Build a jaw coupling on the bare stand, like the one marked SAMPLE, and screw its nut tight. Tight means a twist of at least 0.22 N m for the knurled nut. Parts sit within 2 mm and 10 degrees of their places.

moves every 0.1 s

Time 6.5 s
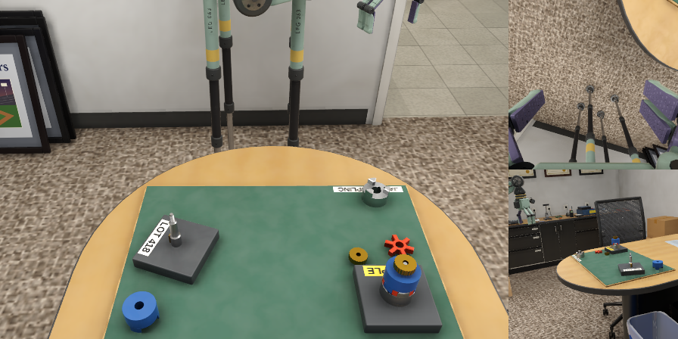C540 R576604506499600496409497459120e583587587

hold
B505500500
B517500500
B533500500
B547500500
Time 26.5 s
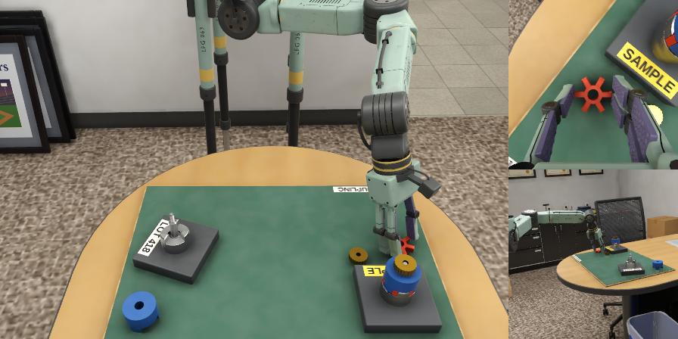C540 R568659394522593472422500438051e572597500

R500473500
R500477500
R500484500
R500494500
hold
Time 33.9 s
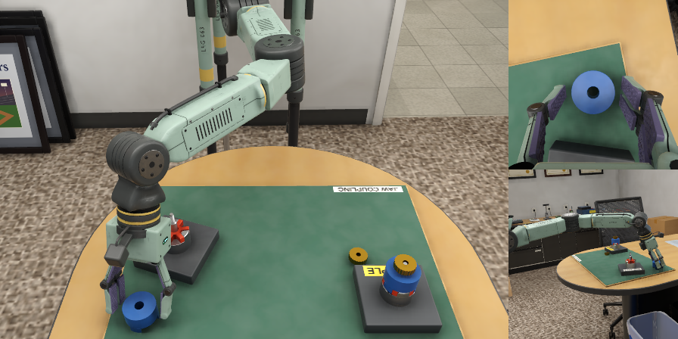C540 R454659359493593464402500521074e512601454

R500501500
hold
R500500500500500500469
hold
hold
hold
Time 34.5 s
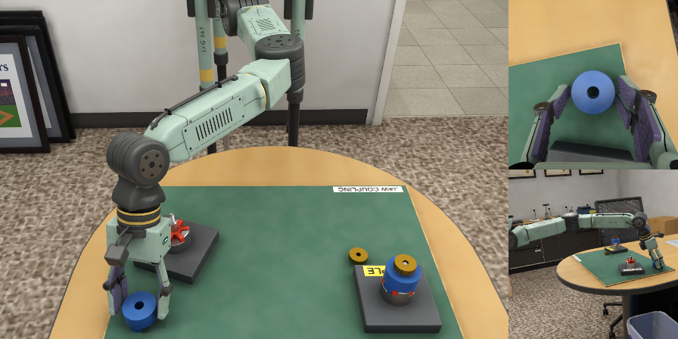C540 R454659359493593464402500521060e512601454

hold
hold
hold
R500496500
R500490500
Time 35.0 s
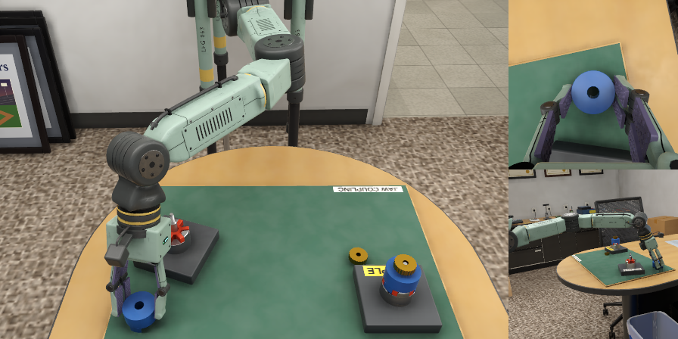C540 R454659359493593464402500521053e512601454

R500479499
R500471500
R500472500
R500482501
R500491500
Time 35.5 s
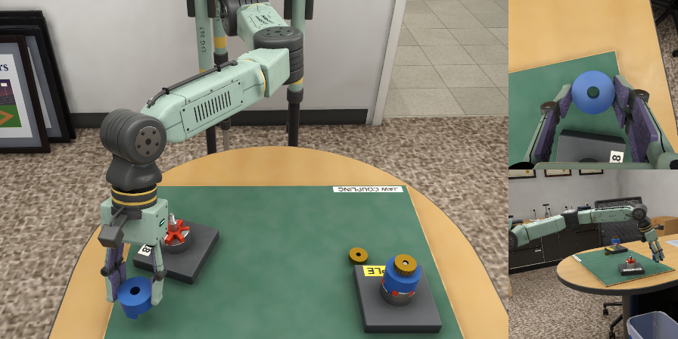C540 R454648359493593464402500521053e512597454

hold
hold
hold
R501486503500499500500
R502474507500498500500e505484504
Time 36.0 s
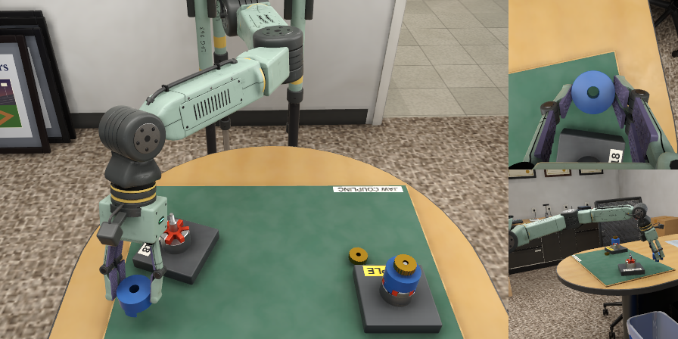C540 R454646359493593464402500521053e512596454

R504470518500494500500e513478507
R507476529500491500500e524479511
R510479537500488500500e529480514
R512477542500486500500e529477516
R511478545501485500500e526477517
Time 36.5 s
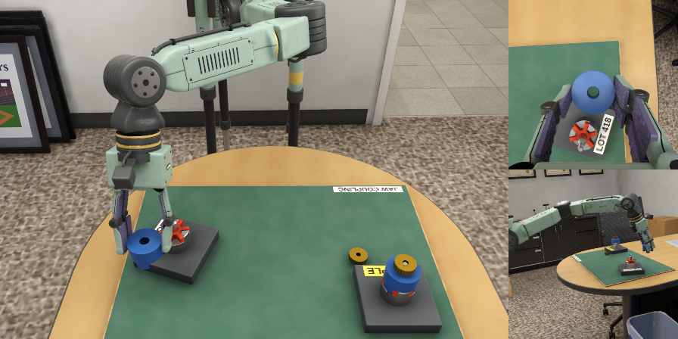C540 R458633374499593462400500503053e523585460

R511482544501485500500e522480516
R511494541501486500500e520485515
R510505535501488500500e518498510
R506507523501492500500e512508503
R503504513e507510500
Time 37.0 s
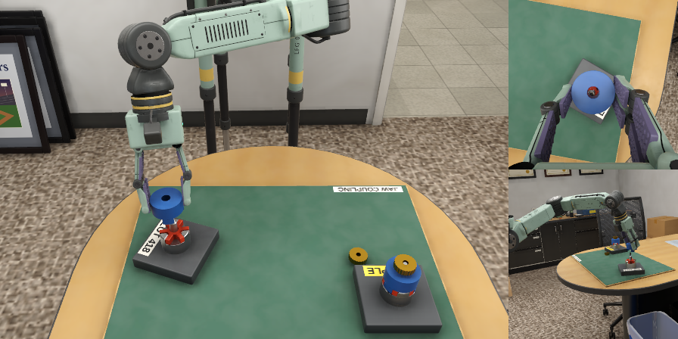C540 R463631393507593463402500482053e533580466

Re502506499
R500499502500499500500
hold
hold
R500504501
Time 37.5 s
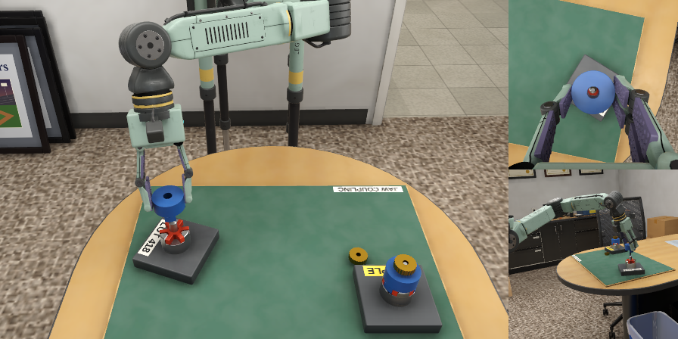C540 R463631394507593464402500480053e534582466

R501509501
R501515501
R500517500
R499518500
R500516500
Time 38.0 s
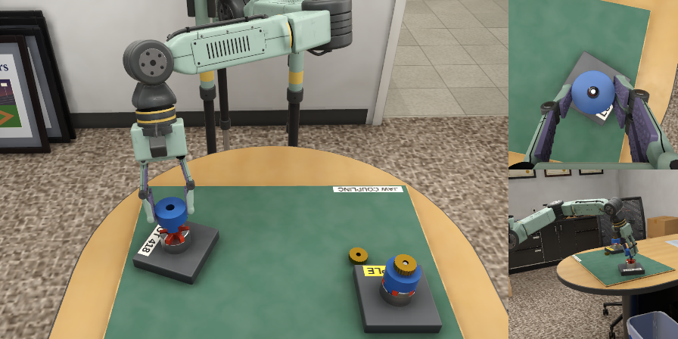C540 R463639394507593464402500480053e535586465

R500515501e501505499
R500513501e502504500
R500509501e502504500
R500506501e501502500
R500501500
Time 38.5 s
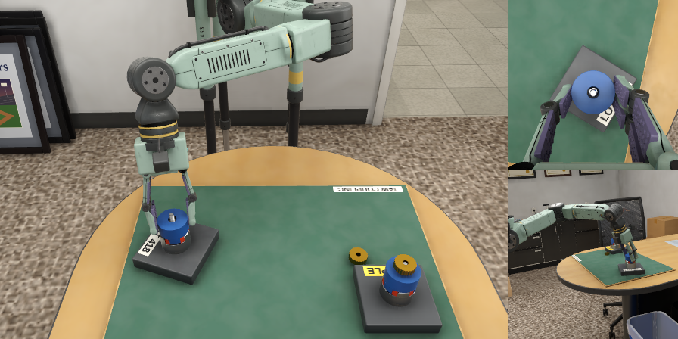C540 R463646394507593464402500480053e535589465

hold
hold
R500500500500500500515
R500500500500500500512
hold
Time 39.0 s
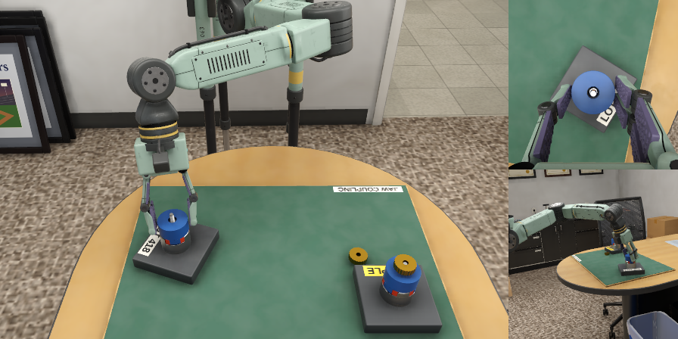C540 R463646394508593464402500480061e535589465

hold
hold
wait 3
R500493500
R500483500
R501467500500499500500
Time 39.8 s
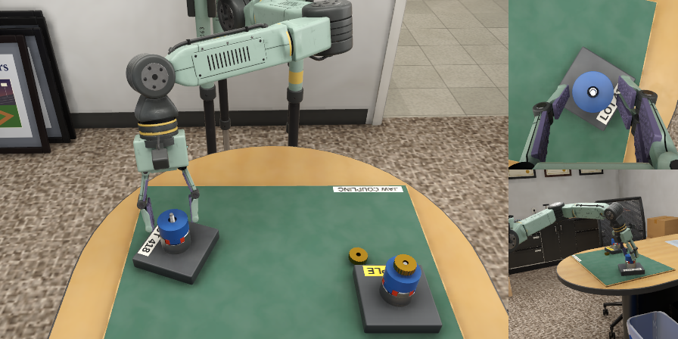C540 R463643394507593464402500480065e535587465

R505456500501496500488e496478505
R513462499502487501500e496479505
R523478498503477501500e497485504
R533496498504468501500e499494502
R540503498504461502500e501499501
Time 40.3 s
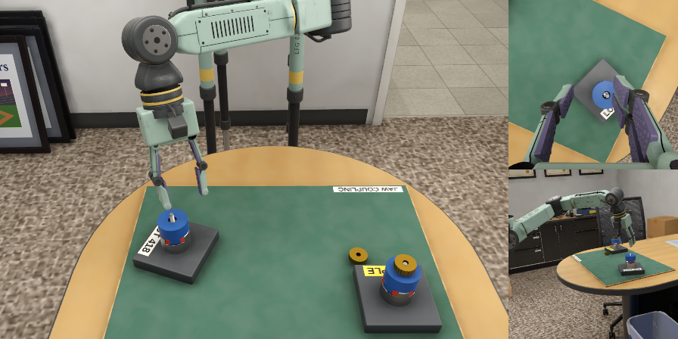C540 R472629394516594471412500452053e534579467

R542506498504459503500e503502501
R543507497504458504500e504503501
R541507498503459504500e504504500
R542507498502458504500e506506501
R540507498502459505500e508506503
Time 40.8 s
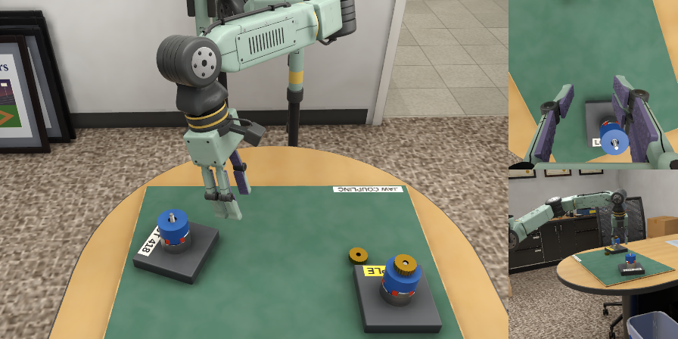C540 R494632392523597492468500405053e536581468

R541507497501459505500
R541506497500459505500
R541507497499458505500e512507505
R541507497498458505500e513506506
R541506497497458504500e514505508
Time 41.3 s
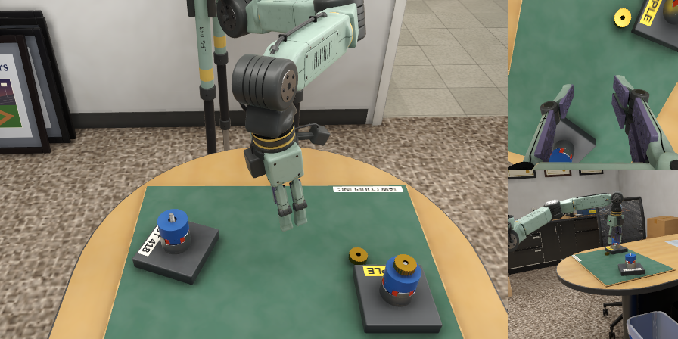C540 R515636391513599506541500409053e542585470

R542506497497458504500e515507509
R540506497496460504500e515506508
R541508497495459503500e517506511
R541511497495458502500e516507510
R539521496495460501500e516511511
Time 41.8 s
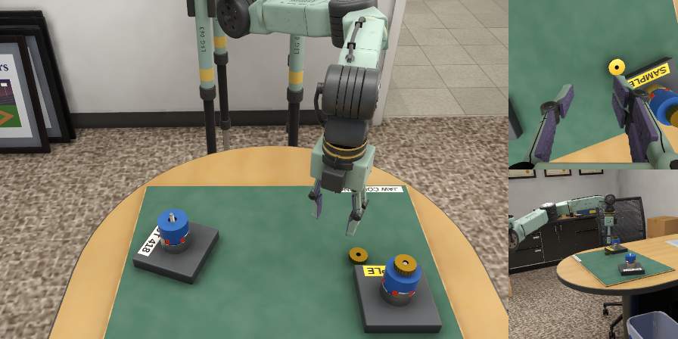C540 R536640389502600505592500462053e550589475

R534528497496466501500e515514510
R524523498497476501500e511511507
R513511499498487500500
R504502499499495499500
hold
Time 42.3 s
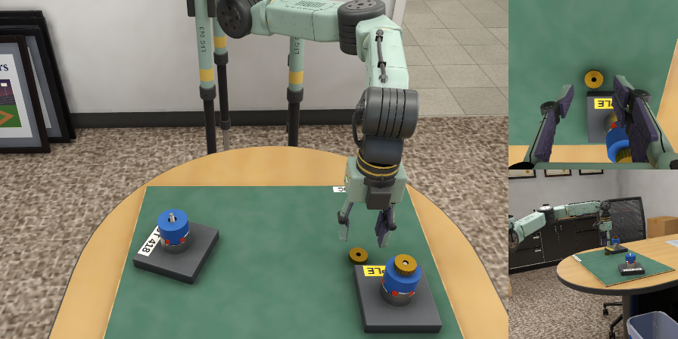C540 R547648388500600500600500499053e554593478

R500500500
hold
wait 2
R500503500
R500507500
R500515500
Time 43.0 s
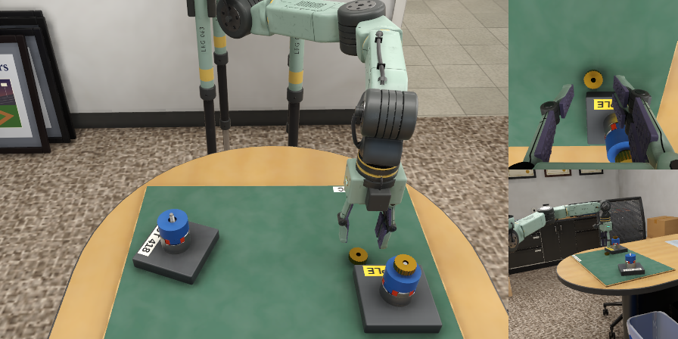C540 R547649388500600500600500499053e555594478

R500521500
R500525500
R500525500
R500519500
R500511500
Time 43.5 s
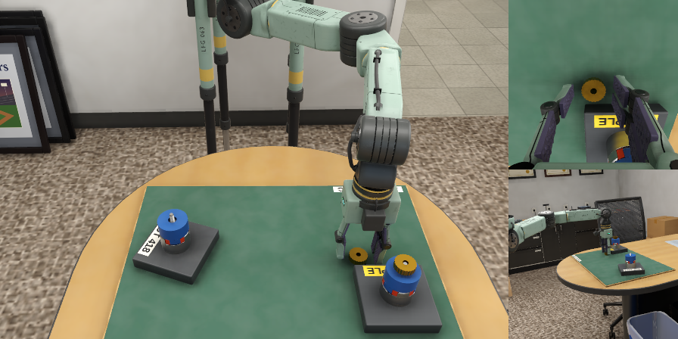C540 R547661388500600501600500499053e556600478

R500504500
hold
hold
R500500500500500500469
Re500497501
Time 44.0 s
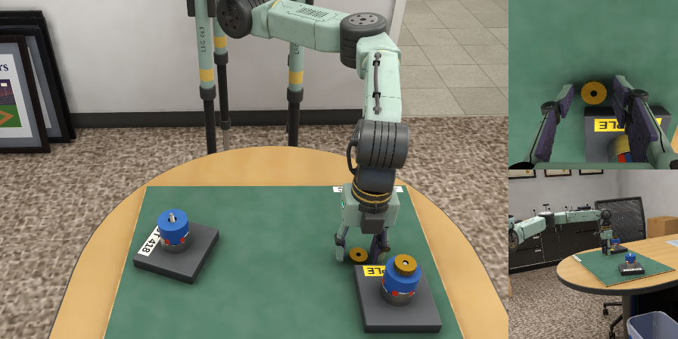C540 R547662388500600500600500499050e556600478

hold
hold
hold
hold
R500499500
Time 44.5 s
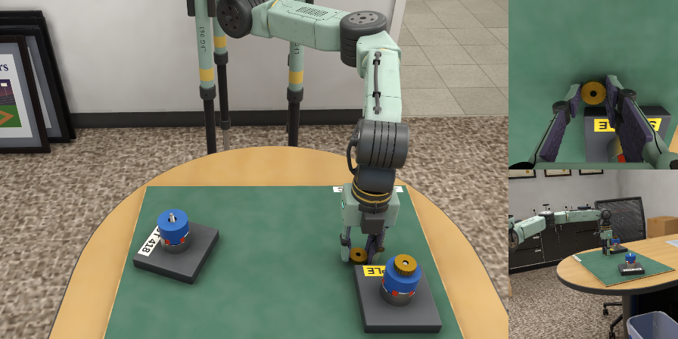C540 R547662388500600500600500499033e556600478

R500496500
R500490500
R500480500
R500473500
R500476500
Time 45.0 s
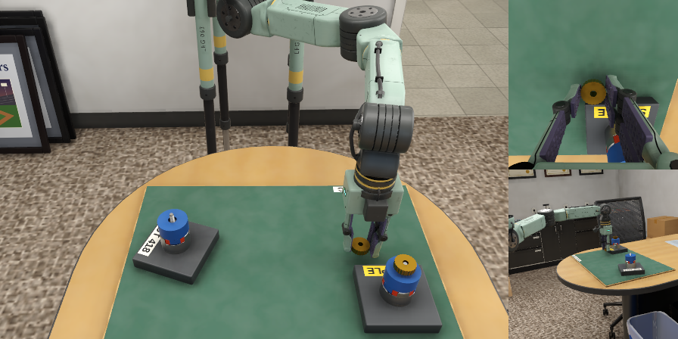C540 R547653388500600500600500499033e556597478

R500484500
R500493499
hold
R500500500
hold
hold
